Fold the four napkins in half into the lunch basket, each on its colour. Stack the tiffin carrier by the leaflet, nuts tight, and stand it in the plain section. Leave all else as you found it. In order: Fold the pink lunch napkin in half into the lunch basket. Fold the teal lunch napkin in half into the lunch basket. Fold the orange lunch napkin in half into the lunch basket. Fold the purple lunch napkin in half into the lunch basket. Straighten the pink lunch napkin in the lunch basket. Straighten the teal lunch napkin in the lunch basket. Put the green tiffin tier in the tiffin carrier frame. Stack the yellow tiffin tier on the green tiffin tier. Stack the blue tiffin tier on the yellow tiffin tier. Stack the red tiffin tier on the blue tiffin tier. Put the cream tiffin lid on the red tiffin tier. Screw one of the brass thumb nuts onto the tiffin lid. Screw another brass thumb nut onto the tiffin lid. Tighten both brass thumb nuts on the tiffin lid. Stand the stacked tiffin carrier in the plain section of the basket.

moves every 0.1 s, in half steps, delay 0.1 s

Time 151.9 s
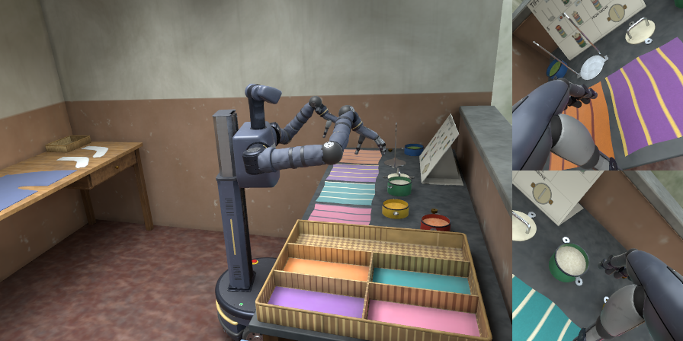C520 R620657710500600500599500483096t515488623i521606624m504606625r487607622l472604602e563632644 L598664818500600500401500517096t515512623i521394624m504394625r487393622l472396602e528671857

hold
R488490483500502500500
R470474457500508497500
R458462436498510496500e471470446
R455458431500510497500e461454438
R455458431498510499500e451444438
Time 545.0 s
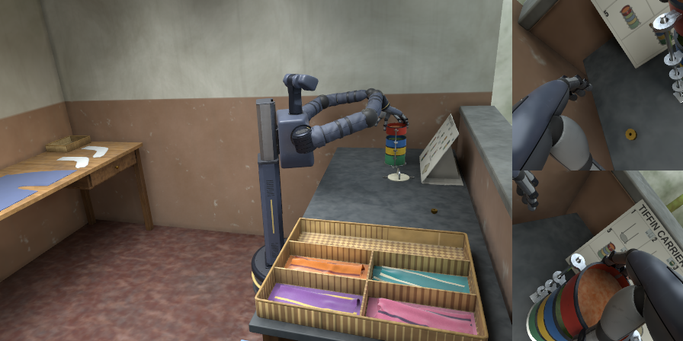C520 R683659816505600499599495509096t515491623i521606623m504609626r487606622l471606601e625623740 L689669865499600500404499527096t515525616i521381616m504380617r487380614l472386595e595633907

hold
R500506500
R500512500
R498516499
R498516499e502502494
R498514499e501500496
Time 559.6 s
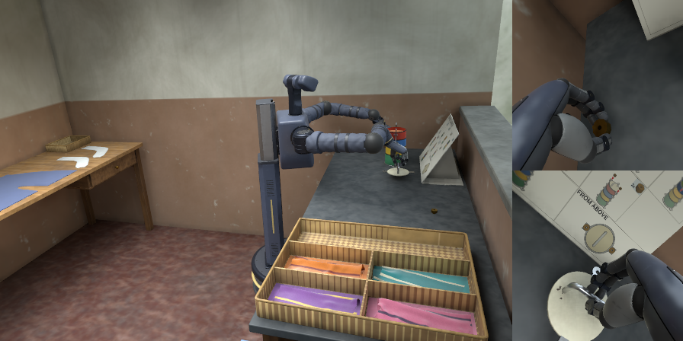C520 R671693757500600500597500477005t516537624i524557625m507555625r491540558l479540553e617639687 L693700865501600499400500498017t516471624i524439625m507438625r490459557l478459552e599642905

R500500500r499501499l500501499 Lr500499499l500499499
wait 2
R500496500r500502499l500501499 L500496500
R500484500e500480500 L500484500e500484500
R500468500e500464500 L500468500e500466500
R498454499e500454500 L497454500e500454500
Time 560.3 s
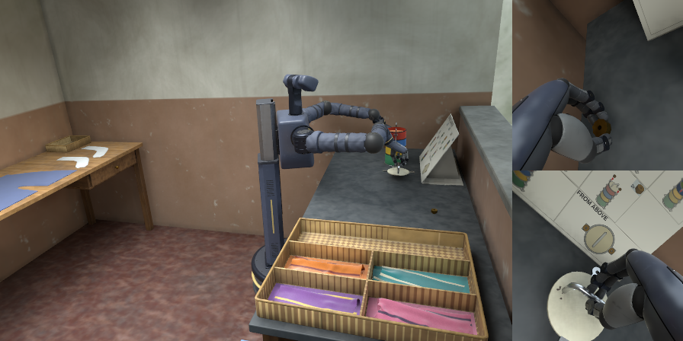C520 R671692758499600500597500477005t516537623i524557625m507555625r490543556l478542551e617638687 L694699865500600499400500498017t516471624i524439625m507438625r490458556l478458551e599641905

R498446499e500452500 L497446500e500452500
R500440500e500448500 L500442500e500450500
R500448500e500450500 L500448500e500452500
R500456500e500454500 L500454500e501454498
R500460500e500460500 L498460499e501458498
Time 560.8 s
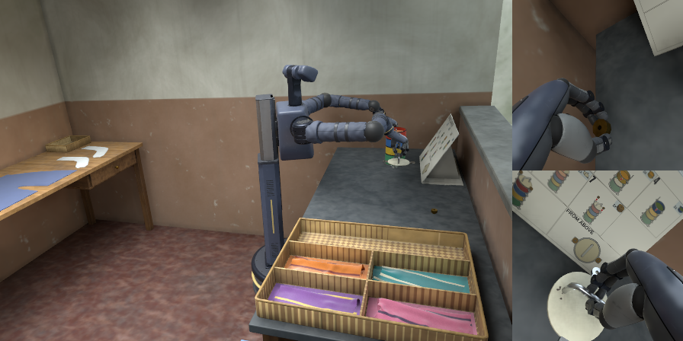C520 R671678757500600500597500477005t516537623i524557625m507555625r490543556l478542551e617624687 L693685865500600499400500498017t516471624i524439625m507438625r490458556l478458551e599628905

R500462500e500464500 L498464499e500464500
R500464500e500464500 L500464500e500466500
R500472500e500468500 L500472500e502468501
R497486500e500480500 L500486500e503476500
Le500492500
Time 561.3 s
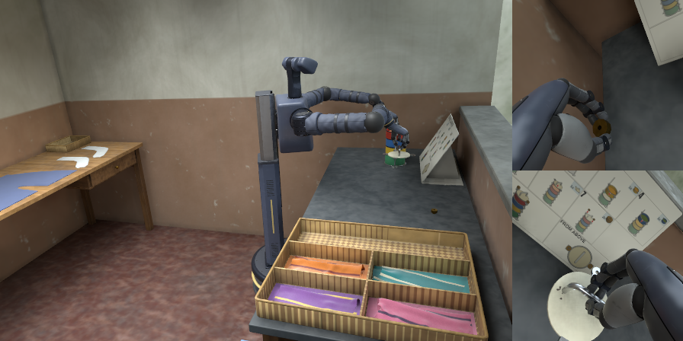C520 R671669757500600500597500477005t516537623i524557625m507555625r490543556l478542551e617614687 L693675865500600499400500498017t516471624i524439625m507438625r490458556l478458551e599618905

R500500500 L500500500
hold
hold
R497484500500488500500 L497484498500506500500
R499470502500476500500 L497472498500512500500
